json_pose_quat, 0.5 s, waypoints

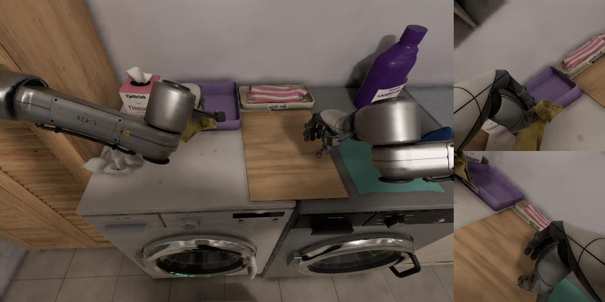R 545 -243 102, 9 2 -100, 98 20 10, 39, tips 14 23 134, 25 79 135, 6 78 135, -11 79 131. L 611 82 146, 29 0 -96, -96 0 -29, 0, tips 18 -45 133, 26 -62 136, 7 -62 135, -11 -55 131. Base. Head 0 49. Camera 133 -1 549, 66 0 -75, 0 -100 0
{"right": {"position": [0.545, -0.243, 0.102], "rotation": [0.030, 0.632, 0.773, 0.039], "gripper": 0.039, "thumb": [0.014, 0.023, 0.134], "index": [0.025, 0.079, 0.135], "middle": [0.006, 0.078, 0.135], "ring": [-0.011, 0.079, 0.131]}, "left": {"position": [0.611, 0.082, 0.146], "rotation": [0.105, -0.700, 0.699, -0.104], "gripper": 0.000, "thumb": [0.018, -0.045, 0.133], "index": [0.026, -0.062, 0.136], "middle": [0.007, -0.062, 0.135], "ring": [-0.011, -0.055, 0.131]}, "base": [0.000, 0.000, 0.000], "head": [0.000, 0.851]}

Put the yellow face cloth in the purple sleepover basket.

{"right": {"gripper": 0.040, "index": [0.025, 0.078, 0.135]}, "left": {"position": [0.770, 0.131, 0.161], "rotation": [0.128, -0.698, 0.692, -0.130], "thumb": [0.019, -0.061, 0.127], "index": [0.023, -0.049, 0.131], "middle": [0.006, -0.055, 0.132], "ring": [-0.011, -0.056, 0.131]}}
